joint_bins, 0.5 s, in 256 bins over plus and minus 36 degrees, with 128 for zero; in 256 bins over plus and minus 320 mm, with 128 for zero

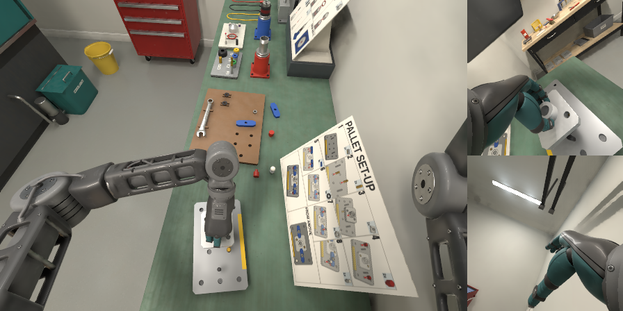R joints 86 12 -16 97 16 -72 24, 604 -151 1691, 90 23 -37, 38 -1 92, 96, tips 15 -12 123, 21 106 124, 4 106 125, -13 107 122. L joints 63 30 -77 108 104 -102 -98, 323 66 1019, 0 0 -100, 100 4 0, 32, tips 15 -23 124, 24 -70 125, 6 -70 125, -10 -43 56. Torso joints 450. Base. Head 6 60. Camera 225 8 1597, 49 6 -87, 11 -99 0

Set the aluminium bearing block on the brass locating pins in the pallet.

127 128 128 129 128 127 129 255 128 128 128 128 128 128 128 128 128 128 128 128 127 129 128 129 128 128 129 45 128 128 128 128 128 128 128 128 128 128 128 128 128 120 128 128 128 128
